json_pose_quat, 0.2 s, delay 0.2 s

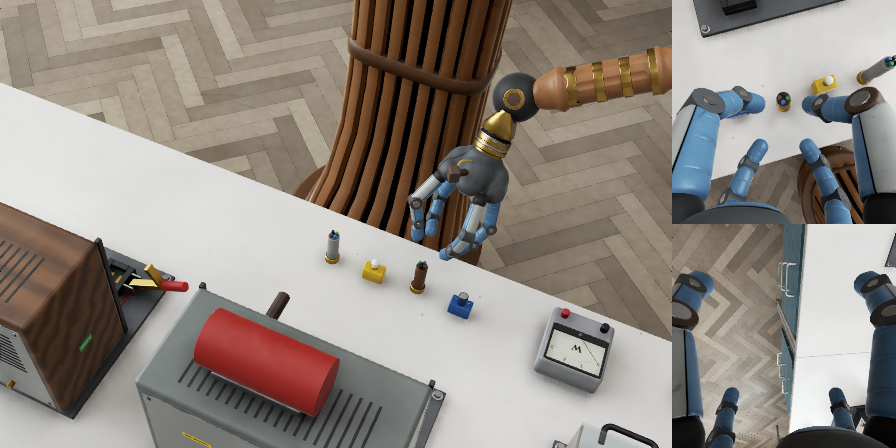R 386 -632 1233, 16 1 -99, 72 -69 11, 195, tips 0 -110 179, 109 0 179, 0 109 179, -109 0 179. L 555 262 1007, 54 -15 -83, 37 -84 40, 66, tips 0 42 179, 43 0 179, 0 -43 179, -43 0 179. Camera 1439 402 2119, -58 -22 -78, -42 91 5
{"right": {"position": [0.386, -0.632, 1.233], "rotation": [0.028, 0.915, 0.395, 0.073], "gripper": 0.195, "thumb": [0.000, -0.110, 0.179], "index": [0.109, 0.000, 0.179], "middle": [0.000, 0.109, 0.179], "ring": [-0.109, 0.000, 0.179]}, "left": {"position": [0.555, 0.262, 1.007], "rotation": [0.149, 0.925, 0.240, 0.253], "gripper": 0.066, "thumb": [0.000, 0.042, 0.179], "index": [0.043, 0.000, 0.179], "middle": [0.000, -0.043, 0.179], "ring": [-0.043, 0.000, 0.179]}}

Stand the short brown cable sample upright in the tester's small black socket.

{"right": {"position": [0.388, -0.632, 1.233]}, "left": {"position": [0.587, 0.253, 0.962], "gripper": 0.056, "thumb": [0.000, 0.038, 0.179], "index": [0.038, 0.000, 0.178], "middle": [0.000, -0.039, 0.179], "ring": [-0.037, 0.000, 0.179]}}
